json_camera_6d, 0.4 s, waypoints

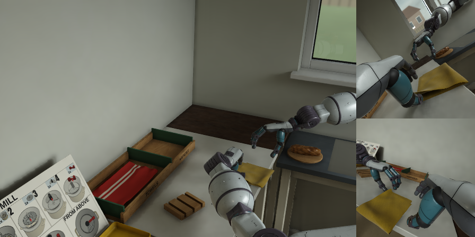R 401 144 1868, -41 90 11, -89 -43 17, 73, tips 21 12 153, 30 105 155, 6 105 154. L 256 223 1776, 20 58 79, -34 80 -50, 52, tips 21 -22 153, 30 -94 155, 5 -94 154. Base. Camera 1803, 1 -91 -41
{"right": {"position": [0.401, 0.144, 1.868], "rotation": [-0.206, 0.028, -0.978, -0.887, -0.428, 0.175], "gripper": 0.073, "thumb": [0.021, 0.012, 0.153], "index": [0.030, 0.105, 0.155], "middle": [0.006, 0.105, 0.154]}, "left": {"position": [0.256, 0.223, 1.776], "rotation": [0.919, 0.169, -0.357, -0.340, 0.798, -0.497], "gripper": 0.052, "thumb": [0.021, -0.022, 0.153], "index": [0.030, -0.094, 0.155], "middle": [0.005, -0.094, 0.154]}, "base": [0.000, 0.000, 0.000]}

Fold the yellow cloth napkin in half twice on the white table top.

{"right": {"position": [0.401, 0.144, 1.868], "rotation": [-0.206, 0.027, -0.978, -0.887, -0.428, 0.174], "gripper": 0.073, "thumb": [0.021, 0.011, 0.153], "index": [0.030, 0.105, 0.155], "middle": [0.006, 0.105, 0.154]}, "left": {"position": [0.267, 0.215, 1.795], "rotation": [0.919, 0.171, -0.356, -0.341, 0.798, -0.497], "gripper": 0.051, "thumb": [0.021, -0.022, 0.153], "index": [0.030, -0.093, 0.155], "middle": [0.005, -0.094, 0.155]}, "base": [0.000, 0.000, 0.000]}
